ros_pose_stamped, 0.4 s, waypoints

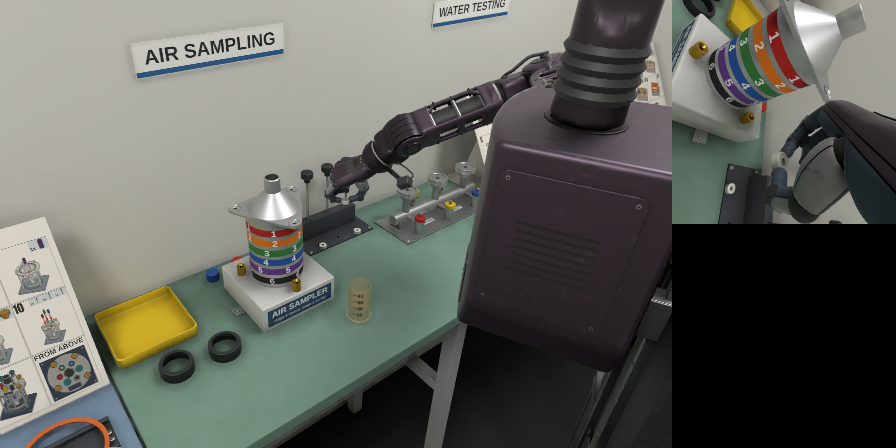R 451 -334 958, 24 -26 -93, 81 58 5, 6, tips 14 26 90, 15 51 92, 6 38 54, -8 36 48, -18 35 43. Base. Camera 47 478 1487, 39 -75 -54, -88 -47 1
pose: {position: {x: 0.4511, y: -0.3343, z: 0.9580}, orientation: {x: 0.452, y: 0.874, z: -0.060, w: 0.170}}
gripper: {position: 0.0060}
thumb: {thumb_x: 0.0144, thumb_y: 0.0257, thumb_z: 0.0898}
index: {index_x: 0.0152, index_y: 0.0506, index_z: 0.0917}
middle: {middle_x: 0.0056, middle_y: 0.0380, middle_z: 0.0536}
ring: {ring_x: -0.0082, ring_y: 0.0357, ring_z: 0.0479}
little: {little_x: -0.0183, little_y: 0.0350, little_z: 0.0434}
base: {forward: 0.0000, left: 0.0000, turn_left: 0.000}

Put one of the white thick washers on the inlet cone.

pose: {position: {x: 0.4482, y: -0.2484, z: 1.0027}, orientation: {x: 0.452, y: 0.874, z: -0.059, w: 0.168}}
gripper: {position: 0.0000}
thumb: {thumb_x: 0.0146, thumb_y: 0.0294, thumb_z: 0.0881}
index: {index_x: 0.0160, index_y: 0.0458, index_z: 0.0895}
middle: {middle_x: 0.0056, middle_y: 0.0380, middle_z: 0.0535}
ring: {ring_x: -0.0090, ring_y: 0.0357, ring_z: 0.0473}
little: {little_x: -0.0181, little_y: 0.0353, little_z: 0.0432}
base: {forward: 0.0001, left: 0.0000, turn_left: 0.000}
